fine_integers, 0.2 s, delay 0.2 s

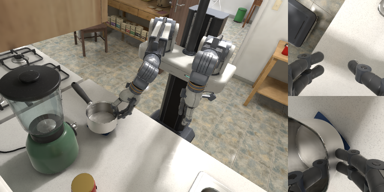R 631 -4 81, 35 -28 -89, -70 56 -45, 0, tips 0 -9 145, 12 7 146, -12 6 146. L 525 250 170, 0 0 -100, 85 52 0, 36, tips 0 27 145, 12 -26 146, -12 -26 147. Camera 1057 372 688, -65 -39 -65, -60 79 12
63122,-370,8075,-12509,25938,-6152,0,0,-938,14465,1152,658,14605,-1151,643,14618,52480,25036,17031,15338,27364,29,3575,0,2681,14528,1151,-2625,14645,-1152,-2582,14656

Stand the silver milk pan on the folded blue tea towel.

63019,-188,5618,-12494,25912,-6237,54,0,1866,12584,1151,-1734,13261,-1151,-1748,13318,52480,25008,17040,15335,27365,31,3560,0,2673,14552,1151,-2611,14622,-1151,-2590,14650
